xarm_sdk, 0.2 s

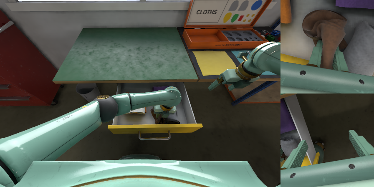R 465 -401 872, 14 0 -99, 0 -100 0, 90. L 389 -119 681, -9 11 -99, 0 -99 -11, 21. Base. Head 0 57. Camera 169 0 1280, 54 0 -84, 0 -100 0
right.set_servo_cartesian([465.0, -400.9, 871.8, -179.8, -8.1, 0.1])
right.set_gripper_position(698)
left.set_servo_cartesian([389.2, -119.1, 680.5, -173.7, 4.9, 0.8])
left.set_gripper_position(160)
base.move(0.0, 0.0, 0.0)
head.move(0.1, 57.2)

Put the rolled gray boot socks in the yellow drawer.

right.set_servo_cartesian([465.3, -401.0, 871.8, -179.8, -8.1, 0.1])
left.set_servo_cartesian([389.6, -113.1, 678.6, -174.7, 5.0, 1.0])
left.set_gripper_position(299)
base.move(-0.2, -0.2, 0.0)
head.move(0.2, 57.1)
